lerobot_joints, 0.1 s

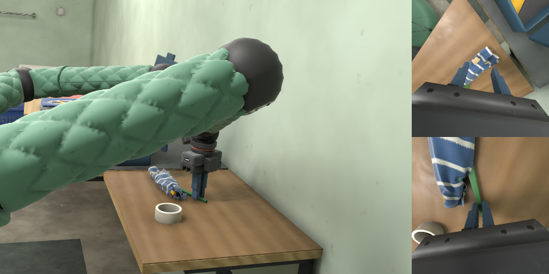R joints 114 3 -115 88 -64 68 143, 738 231 16, 0 0 -100, 93 37 0, 9. L joints 99 67 -87 115 97 -100 -12, 675 407 93, 0 0 -100, 87 50 0, 50. Torso joints 480. Camera 215 -846 476, 43 87 -24, 90 -41 11
{"right_j1.pos": 114.1, "right_j2.pos": 3.2, "right_j3.pos": -115.3, "right_j4.pos": 88.2, "right_j5.pos": -63.6, "right_j6.pos": 67.8, "right_j7.pos": 142.9, "right_grip.pos": 9, "left_j1.pos": 98.9, "left_j2.pos": 67.1, "left_j3.pos": -86.6, "left_j4.pos": 115.0, "left_j5.pos": 96.7, "left_j6.pos": -99.7, "left_j7.pos": -11.9, "left_grip.pos": 46, "t1.pos": 480.0}

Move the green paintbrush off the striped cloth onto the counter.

{"right_j1.pos": 114.1, "right_j2.pos": 3.7, "right_j3.pos": -115.4, "right_j4.pos": 88.5, "right_j5.pos": -63.6, "right_j6.pos": 67.9, "right_j7.pos": 142.5, "right_grip.pos": 7, "left_j1.pos": 99.0, "left_j2.pos": 67.1, "left_j3.pos": -86.6, "left_j4.pos": 115.1, "left_j5.pos": 96.7, "left_j6.pos": -99.7, "left_j7.pos": -11.8, "left_grip.pos": 46, "t1.pos": 480.0}
